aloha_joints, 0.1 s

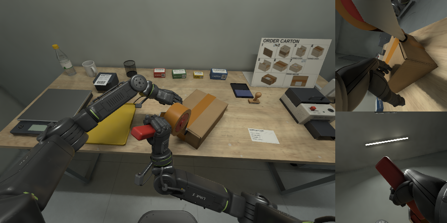R joints 15 16 -69 118 -119 -59 143, 363 70 1164, 73 59 34, 3 -53 85, 0, tips 10 45 90, 20 29 69, 3 27 68, -7 21 68, -17 33 84. L joints 60 23 -61 75 99 -58 -89, 576 -17 990, 40 -34 -85, 42 89 -16, 72, tips 13 3 104, 18 -81 105, 3 -81 105, -11 -82 103, -23 -83 89. Torso joints 785. Base. Head 0 49. Camera 124 3 1454, 66 0 -75, 0 -100 0
[1.042, 0.394, -1.064, 1.307, 1.721, -1.013, -1.560, 0.89, 0.013, 0.003, 0.104, 0.018, -0.081, 0.105, 0.003, -0.081, 0.105, -0.011, -0.082, 0.103, -0.023, -0.083, 0.089, 0.270, 0.273, -1.210, 2.052, -2.083, -1.026, 2.495, 0.00, 0.010, 0.045, 0.090, 0.020, 0.029, 0.069, 0.003, 0.027, 0.068, -0.007, 0.021, 0.068, -0.017, 0.033, 0.084, 0.785, 0.000, 0.000, 0.000, 0.000, 0.849]

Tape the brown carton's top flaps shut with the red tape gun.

[1.048, 0.383, -1.076, 1.287, 1.711, -1.023, -1.569, 0.71, 0.013, 0.003, 0.104, 0.023, -0.071, 0.106, 0.003, -0.081, 0.105, -0.011, -0.081, 0.102, -0.023, -0.083, 0.089, 0.289, 0.292, -1.209, 2.044, -2.089, -1.028, 2.527, 0.00, 0.007, 0.067, 0.071, 0.020, 0.026, 0.063, 0.005, 0.023, 0.067, -0.007, 0.020, 0.067, -0.017, 0.033, 0.084, 0.784, 0.000, 0.000, 0.000, -0.002, 0.849]
